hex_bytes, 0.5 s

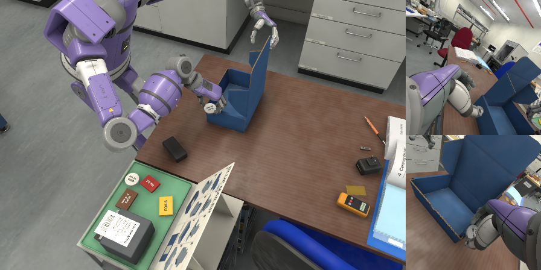R -12 922 823, -6 100 6, 99 6 -10, 38, tips 15 20 124, 21 72 125, 4 75 125, -13 69 122. L 199 879 1113, -37 42 -83, -92 -1 40, 52, tips 15 -14 124, 21 -81 126, 4 -80 125, -12 -81 122. Base. Camera 1771, -3 80 60, 100 4 0

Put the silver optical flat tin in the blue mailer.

B5997781D7A38038EEC17800800800800800800800800800800800800800800800800800800761800800800800800800800800800800800800800800800
